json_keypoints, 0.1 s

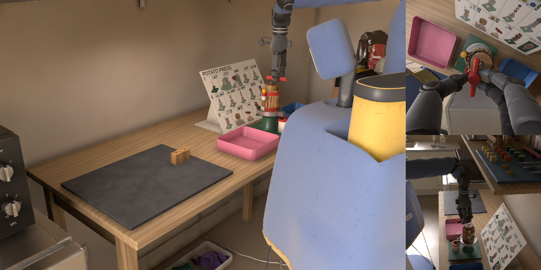R 617 -195 260, 0 1 -100, 68 -73 -1, 16, tips 0 -21 176, 15 19 178, -15 17 178. Base. Camera -702 816 645, 83 -41 -37, -45 -90 0
{"arm": {"points": [617.4, -195.3, 379.9, 604.8, -181.2, 260.0, 629.6, -208.0, 259.8], "thumb": [0.0, -20.8, 176.4], "index": [15.2, 19.1, 177.8], "middle": [-15.2, 17.2, 177.9]}, "base": [0.0, 0.0, 0.000]}

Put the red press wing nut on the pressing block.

{"arm": {"points": [618.9, -197.9, 380.5, 611.5, -190.5, 260.5, 626.8, -206.3, 260.6], "thumb": [0.0, -12.3, 173.5], "index": [15.2, 12.3, 175.7], "middle": [-15.2, 10.8, 175.9]}, "base": [0.0, 0.1, 0.000]}
